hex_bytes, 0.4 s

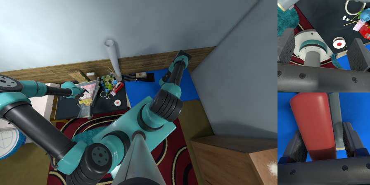R 309 1143 431, 0 100 0, 21 0 -98, 63. L -552 866 305, 0 100 1, 53 0 85, 94. Camera 1165, 0 93 36, 100 0 0

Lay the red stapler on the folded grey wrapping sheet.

8017F666180080080055B800800800800800800000
